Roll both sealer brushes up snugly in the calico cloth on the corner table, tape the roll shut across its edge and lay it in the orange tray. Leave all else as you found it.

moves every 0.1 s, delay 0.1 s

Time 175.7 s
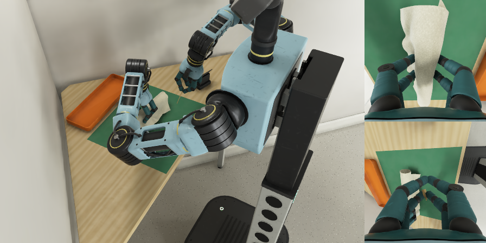C546 R500723515474595515583530453000t519500631i519510631m481508632r481493632e555673573 L460740496500600500413500549031t519524630i519477630m481477630r481521630e460694420

R495533461509500516500
R495533468508500515500e465520473
R497531480507499513500e473508479
R498527490506499511500e480499486
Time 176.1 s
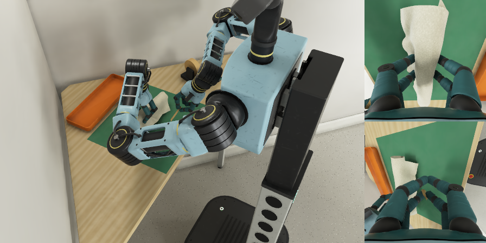C546 R498735502455586526574552457000t519500631i519510631m481508632r481493632e539682562 L460740496500600500413500549031t519524630i519477630m481477630r481521630e460695420

R499518497e489497493
Re495497498 L501499500
R501502500500500501500
hold
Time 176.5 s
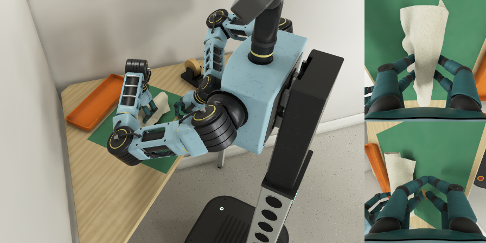C546 R497740501450582528571557459000t519500631i519510631m481508632r481493632e536682560 L460740496500600500413500549031t519524630i519477630m481477630r481521630e460695420

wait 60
Lm500514496
hold
hold
hold
hold
hold
hold
hold
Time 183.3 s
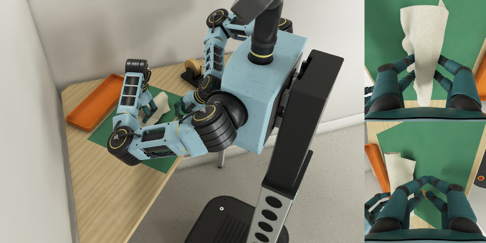C546 R497740501450582528571557459000t519500631i519510631m481508632r481493632e536682560 L460740496500600500413500549031t519524630i519477630m481477631r481521630e460695420

hold
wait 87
R501502499506505497500e483495488 L500498500
R502503499512509493500e469492475 L500497500
R503504498516512491500e461490465 L499496500
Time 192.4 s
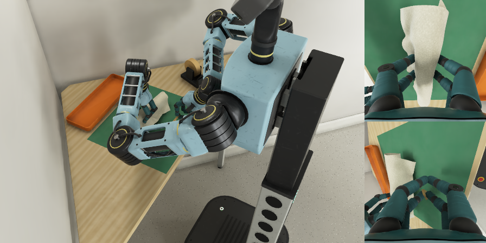C546 R497740501452582532571557459000t519500631i519510631m481508632r481493632e534681559 L460740496500600500413500549031t519524630i519477630m481477631r481521630e460695420

R502505497515512491500e466492464 L499496499
R501510499511509494500e476492473 L500495499
R500515501e485491483 L501495500
R497518504e490488490
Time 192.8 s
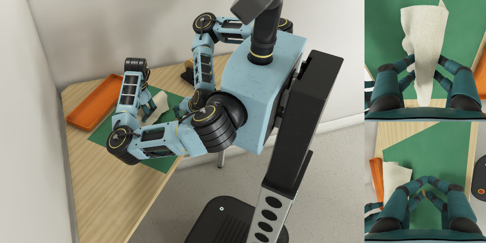C546 R498743501465579551571558460000t519500631i519510631m481508632r481493632e523678547 L459738496500600500413500549031t519524630i519477630m481477631r481521630e460694420

R493517505
R489512507
R486507509
R483503510 L501499499
